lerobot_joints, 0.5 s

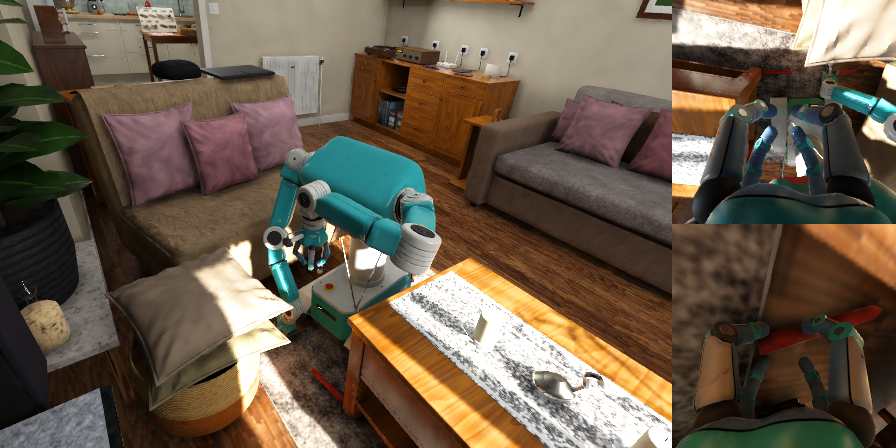R joints 66 5 -110 44 -130 61 35, 357 -155 23, 5 -38 -93, -61 -75 27, 51, tips 0 -30 122, 34 0 123, 0 34 123, -34 0 123. L joints 119 63 -66 119 -74 95 40, 460 134 630, 1 0 -100, 70 -71 1, 27, tips 0 20 123, 19 0 123, 0 -20 123, -20 0 123. Torso joints 7. Base. Camera 1027 737 1271, -63 -58 -52, -70 71 6
{"right_j1.pos": 66.0, "right_j2.pos": 5.4, "right_j3.pos": -110.5, "right_j4.pos": 43.6, "right_j5.pos": -130.1, "right_j6.pos": 60.8, "right_j7.pos": 34.7, "right_grip.pos": 40, "right_thumb_x.pos": 0.0, "right_thumb_y.pos": -30.0, "right_thumb_z.pos": 121.6, "right_index_x.pos": 33.9, "right_index_y.pos": 0.0, "right_index_z.pos": 123.2, "right_middle_x.pos": 0.0, "right_middle_y.pos": 34.4, "right_middle_z.pos": 123.3, "right_ring_x.pos": -34.1, "right_ring_y.pos": 0.0, "right_ring_z.pos": 123.0, "left_j1.pos": 119.4, "left_j2.pos": 62.7, "left_j3.pos": -65.7, "left_j4.pos": 119.4, "left_j5.pos": -73.8, "left_j6.pos": 95.1, "left_j7.pos": 40.1, "left_grip.pos": 21, "left_thumb_x.pos": 0.0, "left_thumb_y.pos": 20.1, "left_thumb_z.pos": 123.0, "left_index_x.pos": 19.4, "left_index_y.pos": 0.0, "left_index_z.pos": 122.6, "left_middle_x.pos": 0.0, "left_middle_y.pos": -19.9, "left_middle_z.pos": 123.3, "left_ring_x.pos": -20.1, "left_ring_y.pos": 0.0, "left_ring_z.pos": 123.4, "t1.pos": 7.1, "forward.pos": 0.0, "left.pos": 0.0, "turn_left.pos": 0.0}

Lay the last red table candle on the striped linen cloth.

{"right_j1.pos": 69.7, "right_j2.pos": 19.1, "right_j3.pos": -110.9, "right_j4.pos": 62.7, "right_j5.pos": -133.6, "right_j6.pos": 54.9, "right_j7.pos": 36.7, "right_grip.pos": 47, "right_thumb_x.pos": 0.0, "right_thumb_y.pos": -36.7, "right_thumb_z.pos": 123.7, "right_index_x.pos": 34.3, "right_index_y.pos": 0.0, "right_index_z.pos": 123.3, "right_middle_x.pos": 0.0, "right_middle_y.pos": 34.0, "right_middle_z.pos": 123.2, "right_ring_x.pos": -34.2, "right_ring_y.pos": 0.0, "right_ring_z.pos": 123.0, "left_j1.pos": 119.4, "left_j2.pos": 62.7, "left_j3.pos": -65.7, "left_j4.pos": 119.4, "left_j5.pos": -73.8, "left_j6.pos": 95.1, "left_j7.pos": 40.1, "left_grip.pos": 21, "left_thumb_x.pos": 0.0, "left_thumb_y.pos": 20.4, "left_thumb_z.pos": 123.2, "left_index_x.pos": 19.3, "left_index_y.pos": 0.0, "left_index_z.pos": 122.6, "left_middle_x.pos": 0.0, "left_middle_y.pos": -20.2, "left_middle_z.pos": 123.4, "left_ring_x.pos": -20.1, "left_ring_y.pos": 0.0, "left_ring_z.pos": 123.5, "t1.pos": 7.1, "forward.pos": 0.0, "left.pos": 0.0, "turn_left.pos": 0.0}
